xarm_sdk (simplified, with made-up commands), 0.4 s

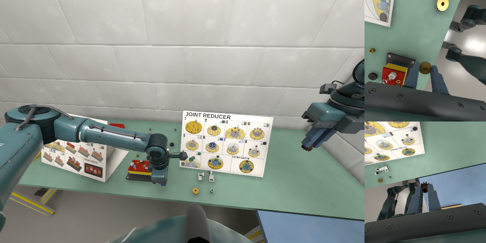R 391 -350 327, -1 -1 -100, 0 -100 1, 13. L 359 106 94, 0 -1 -100, -100 -7 0, 26. Base. Head 5 38. Camera 115 7 596, 78 7 -62, 9 -100 0
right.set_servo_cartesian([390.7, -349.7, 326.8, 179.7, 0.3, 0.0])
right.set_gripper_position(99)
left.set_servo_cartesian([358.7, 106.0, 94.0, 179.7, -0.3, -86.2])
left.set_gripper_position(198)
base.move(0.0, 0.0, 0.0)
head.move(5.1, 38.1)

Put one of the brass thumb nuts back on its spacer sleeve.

right.set_servo_cartesian([390.6, -349.4, 327.1, 179.6, 0.3, 0.0])
right.set_gripper_position(0)
left.set_servo_cartesian([374.4, 142.7, 123.3, 179.8, 0.1, -43.9])
left.set_gripper_position(0)
base.move(-0.1, 0.0, 0.0)
